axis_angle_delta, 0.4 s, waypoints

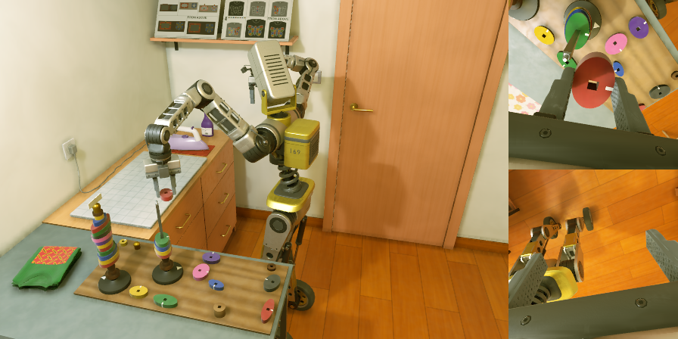R 273 -297 1256, 0 0 -100, 0 -100 0, 110. L 213 594 1206, 0 0 -100, -73 -68 0, 41. Base. Camera -535 1504 1894, 37 -80 -47, -91 -41 -2

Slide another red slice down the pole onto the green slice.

right position: 0.0 0.0 0.0
left position: 1.5 0.8 -0.2; rotation: 0.84 -0.54 0.10 0.1; gripper: 4.0
base: 0.0 0.0 0.0
